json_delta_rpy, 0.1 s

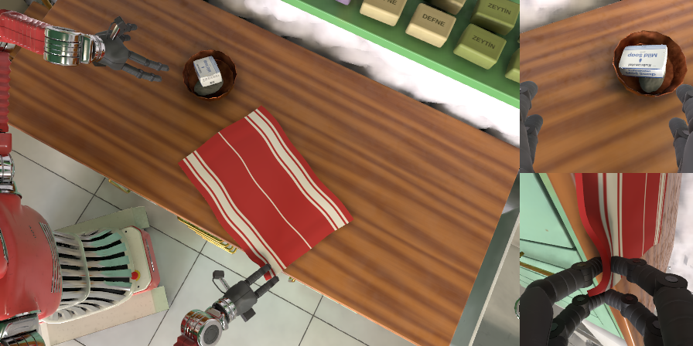R 725 -236 12, 80 30 -53, 49 19 85, 0, tips 18 -8 146, 18 9 146, -18 3 145, -18 -7 146. L 578 396 171, 60 22 -77, 34 -94 0, 126, tips 19 74 147, 18 -74 147, -18 -74 147, -18 74 146. Camera 698 -246 1159, 7 24 -97, 96 -29 0

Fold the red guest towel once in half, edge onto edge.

{"right": {"position": {"x": 0.0, "y": 0.3, "z": -2.7}, "grip": 0.39, "thumb": {"thumb_x": 0.8, "thumb_y": -4.3, "thumb_z": -0.6}, "index": {"index_x": 0.0, "index_y": 4.1, "index_z": -0.5}, "middle": {"middle_x": 0.0, "middle_y": 3.3, "middle_z": -0.2}, "ring": {"ring_x": 0.0, "ring_y": -3.2, "ring_z": -0.2}}}
